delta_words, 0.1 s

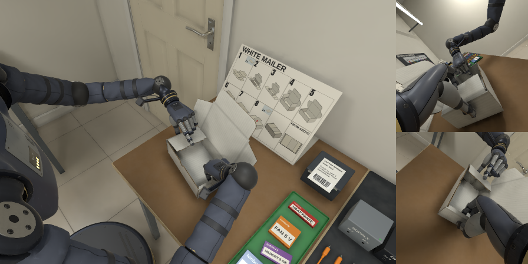R 54 727 419, 1 100 3, -49 -2 87, 0, tips 16 37 121, 17 54 121, 6 46 60, -10 43 56, -22 41 51. L -39 674 568, 30 83 -47, -45 56 70, 73, tips 16 14 123, 17 -103 125, 5 -45 95, -11 -37 80, -20 -37 66. Base. Camera 1569, 1 75 67, 100 -1 0

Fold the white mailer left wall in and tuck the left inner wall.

R down 23 near 3 tipnear 1 tipleft 1t504529486i504478489m500499503r500500500l500500500 L right 4 down 3 away 1 tipaway 0 open 23t499499500i504497499m499441530r498435543l491446542 B500500500
